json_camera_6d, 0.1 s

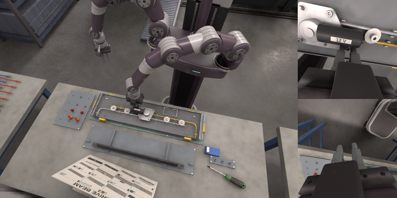R -290 -273 1152, 3 50 87, 98 -17 6, 24. L -77 41 1074, 4 51 86, -97 -19 15, 17. Base. Camera 1015, -2 -50 -87
{"right": {"position": [-0.290, -0.273, 1.152], "rotation": [-0.181, -0.849, 0.496, 0.983, -0.173, 0.063], "gripper": 0.024}, "left": {"position": [-0.077, 0.041, 1.074], "rotation": [-0.238, 0.843, -0.483, -0.970, -0.187, 0.153], "gripper": 0.017}, "base": [0.000, 0.000, 0.000]}

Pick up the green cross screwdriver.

{"right": {"position": [-0.290, -0.273, 1.152], "rotation": [-0.181, -0.849, 0.496, 0.983, -0.172, 0.064], "gripper": 0.024}, "left": {"position": [-0.077, 0.040, 1.073], "rotation": [-0.238, 0.842, -0.484, -0.970, -0.188, 0.151], "gripper": 0.025}, "base": [0.000, 0.000, 0.000]}
